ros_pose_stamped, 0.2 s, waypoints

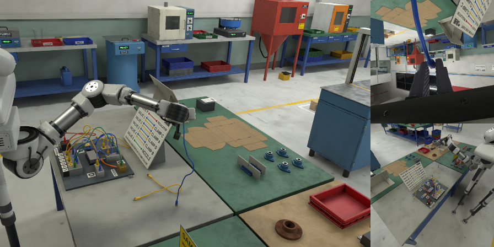R 870 41 452, 43 79 -44, -90 41 -16, 13. Base. Camera 394 -1112 1003, 35 83 -43, 93 -36 5
pose: {position: {x: 0.8699, y: 0.0415, z: 0.4517}, orientation: {x: -0.493, y: 0.690, z: 0.229, w: 0.478}}
gripper: {position: 0.0125}
base: {forward: 0.0000, left: 0.0000, turn_left: 0.000}

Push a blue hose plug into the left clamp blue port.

pose: {position: {x: 0.8695, y: 0.0406, z: 0.4505}, orientation: {x: -0.493, y: 0.690, z: 0.228, w: 0.478}}
gripper: {position: 0.0000}
base: {forward: -0.0005, left: 0.0002, turn_left: 0.000}
